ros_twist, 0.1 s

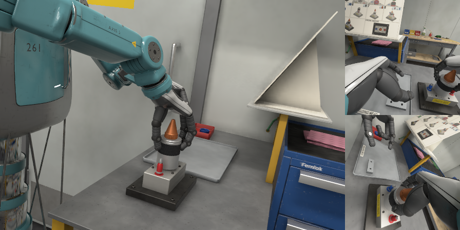R 519 -59 117, 0 -1 -100, 73 69 0, 44, tips 15 17 124, 24 75 125, 7 76 125. L 475 106 152, 26 -68 -69, -93 -36 0, 33, tips 15 -14 125, 15 -79 126, 6 -43 74. Base. Camera 662 -709 347, -21 95 -23, 96 25 14

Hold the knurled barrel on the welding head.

right_twist: {linear: {x: 0.008, y: 0.001, z: 0.000}, angular: {x: 0.07, y: 0.00, z: -1.69}}
right_gripper: {position: 0.029}
right_thumb: {thumb_x: 0.000, thumb_y: 0.000, thumb_z: 0.000}
right_index: {index_x: 0.000, index_y: 0.000, index_z: 0.000}
right_middle: {middle_x: 0.000, middle_y: 0.000, middle_z: 0.000}
left_twist: {linear: {x: 0.000, y: 0.000, z: 0.000}, angular: {x: 0.00, y: 0.00, z: 0.00}}
left_gripper: {position: 0.032}
left_thumb: {thumb_x: 0.000, thumb_y: 0.000, thumb_z: 0.000}
left_index: {index_x: 0.000, index_y: 0.000, index_z: 0.000}
left_middle: {middle_x: 0.000, middle_y: 0.000, middle_z: 0.000}
cmd_vel: {linear: {x: 0.000, y: 0.000}, angular: {z: 0.00}}
